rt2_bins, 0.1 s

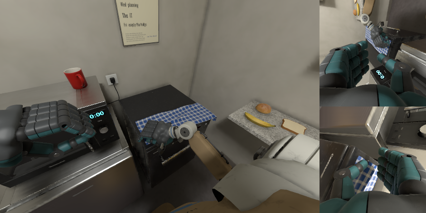R 469 -184 49, 63 53 -57, 44 36 82, 30, tips 0 -30 180, 43 26 183, 14 26 183, -14 27 183, -43 26 183. L 391 49 340, 8 -85 -52, -10 51 -86, 26, tips 0 27 180, 43 -24 183, 14 -24 183, -14 -24 183, -43 -24 183. Head -31 39. Camera 93 -45 604, 66 -41 -63, -52 -85 0

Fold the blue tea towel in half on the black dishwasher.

0 128 128 129 128 128 128 203 128 128 128 128 128 128 128 128 128 128 128 128 128 128 128 128 128 128 128 128 128 212 128 128 128 128 128 128 128 128 128 128 128 128 128 128 128 128 128
